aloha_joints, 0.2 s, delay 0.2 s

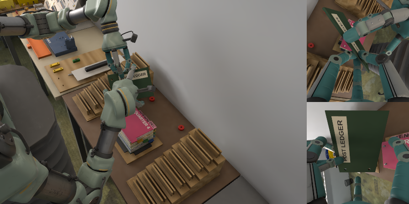R joints 16 2 -21 125 64 -102 -149, 473 32 235, 50 67 -54, -53 -26 -81, 142, tips 0 -79 146, 68 39 146, -68 39 146. L joints 54 32 -45 101 123 -111 151, 480 80 262, -9 -57 -82, -50 -68 53, 0, tips 0 9 146, 5 -5 146, -5 -5 146. Torso joints 481. Base. Camera 136 -542 870, 43 53 -73, 81 -58 5
[0.944, 0.559, -0.786, 1.766, 2.153, -1.938, 2.629, 0.00, 0.000, 0.009, 0.146, 0.005, -0.005, 0.146, -0.005, -0.005, 0.146, 0.277, 0.034, -0.360, 2.186, 1.119, -1.785, -2.607, 1.00, 0.000, -0.079, 0.146, 0.068, 0.039, 0.146, -0.068, 0.039, 0.146, 0.481, 0.000, 0.000, 0.000]

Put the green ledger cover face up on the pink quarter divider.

[0.945, 0.560, -0.786, 1.767, 2.154, -1.937, 2.629, 0.22, 0.000, -0.018, 0.128, -0.023, 0.013, 0.119, 0.024, 0.014, 0.119, 0.277, 0.011, -0.373, 2.140, 1.076, -1.742, -2.647, 1.00, 0.000, -0.079, 0.146, 0.067, 0.039, 0.147, -0.067, 0.039, 0.147, 0.481, 0.000, 0.000, 0.000]
